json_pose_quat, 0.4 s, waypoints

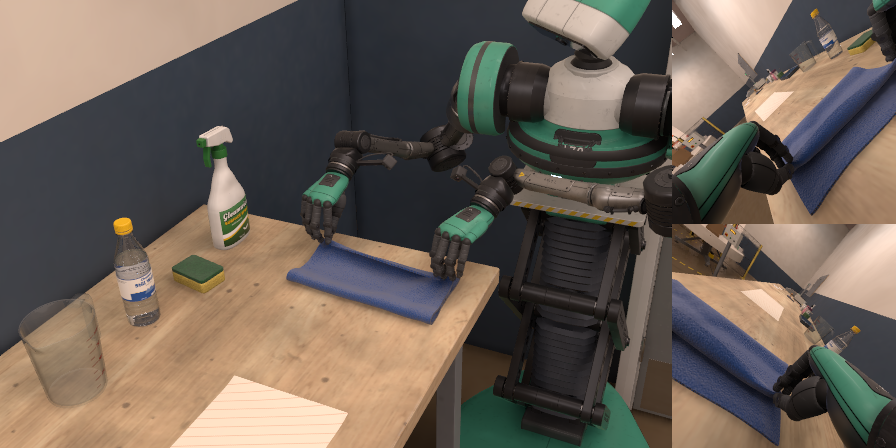R 351 -445 49, 33 -1 -94, 94 -2 33, 0, tips 15 35 124, 22 48 125, 4 48 125, -13 47 122, -27 49 110. L 371 -174 48, 32 -12 -94, -88 34 -34, 0, tips 17 -41 123, 21 -57 126, 4 -56 125, -12 -51 122, -27 -53 109. Camera 1518 254 859, -75 -43 -50, -47 88 -6
{"right": {"position": [0.351, -0.445, 0.049], "rotation": [0.123, 0.704, 0.689, 0.116], "gripper": 0.000, "thumb": [0.015, 0.035, 0.124], "index": [0.022, 0.048, 0.125], "middle": [0.004, 0.048, 0.125], "ring": [-0.013, 0.047, 0.122], "little": [-0.027, 0.049, 0.110]}, "left": {"position": [0.371, -0.174, 0.048], "rotation": [0.099, -0.555, 0.813, -0.141], "gripper": 0.000, "thumb": [0.017, -0.041, 0.123], "index": [0.021, -0.057, 0.126], "middle": [0.004, -0.056, 0.125], "ring": [-0.012, -0.051, 0.122], "little": [-0.027, -0.053, 0.109]}}

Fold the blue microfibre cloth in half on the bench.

{"right": {"position": [0.346, -0.445, 0.045], "rotation": [0.121, 0.704, 0.690, 0.116], "thumb": [0.017, 0.054, 0.118], "index": [0.020, 0.038, 0.121], "middle": [0.004, 0.044, 0.123], "ring": [-0.013, 0.048, 0.122], "little": [-0.028, 0.050, 0.109]}, "left": {"position": [0.369, -0.174, 0.043], "rotation": [0.100, -0.556, 0.814, -0.140], "thumb": [0.017, -0.052, 0.118], "index": [0.021, -0.047, 0.122], "middle": [0.004, -0.053, 0.124]}}
